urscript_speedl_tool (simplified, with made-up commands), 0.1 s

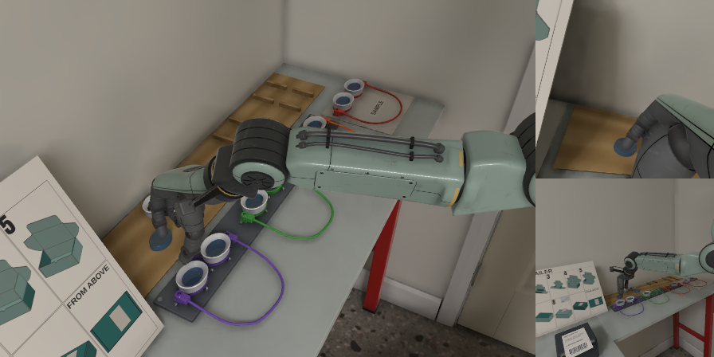R -146 620 558, -19 97 -12, -65 -3 76, 28, tips 20 24 149, 20 89 150, 8 53 89, -13 48 80. Base. Camera 1428, 0 66 75, 100 0 0

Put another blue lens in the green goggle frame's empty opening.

speedl(in_tool([-0.013, 0.094, 0.001, 0.09, -0.47, -0.36]), a=5)
rq_move(207)
set_thumb([-0.001, -0.038, 0.012])
set_index([-0.002, 0.040, 0.014])
set_middle([-0.005, -0.001, 0.030])
set_ring([0.000, -0.001, 0.032])
set_base([0.000, 0.000, 0.00])
